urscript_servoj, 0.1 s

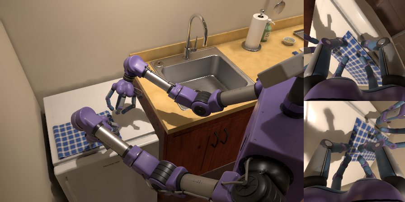R joints 44 0 66 72 -123 20, 748 -124 951, 15 49 -86, 83 41 38, 41, tips 0 -33 176, 27 0 174, 0 28 174, -27 0 174. L joints 45 -11 62 63 -128 18, 716 35 926, 3 -42 -91, -77 57 -29, 62, tips 0 41 179, 41 0 179, 0 -41 179, -41 0 179. Camera 152 626 1935, 33 -64 -70, -89 -46 0
servoj([0.7717, -0.0077, 1.1574, 1.2553, -2.1509, 0.3515]) # right
rq_move(202) # right
set_thumb([0.000, -0.033, 0.176]) # right
set_index([0.027, 0.000, 0.174]) # right
set_middle([0.000, 0.028, 0.174]) # right
set_ring([-0.027, 0.000, 0.174]) # right
servoj([0.7814, -0.1901, 1.0880, 1.0923, -2.2304, 0.3134]) # left
rq_move(174) # left
set_thumb([0.000, 0.041, 0.179]) # left
set_index([0.041, 0.000, 0.179]) # left
set_middle([0.000, -0.041, 0.179]) # left
set_ring([-0.041, 0.000, 0.179]) # left

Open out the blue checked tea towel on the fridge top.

servoj([0.7430, 0.0624, 1.2117, 1.4270, -2.2766, 0.2946]) # right
rq_move(174) # right
set_thumb([0.000, -0.041, 0.179]) # right
set_index([0.040, 0.000, 0.179]) # right
set_middle([0.000, 0.041, 0.179]) # right
set_ring([-0.041, 0.000, 0.179]) # right
servoj([0.8397, -0.2382, 0.9726, 1.0465, -2.1418, 0.2255]) # left
set_index([0.040, 0.000, 0.179]) # left
set_ring([-0.040, 0.000, 0.179]) # left
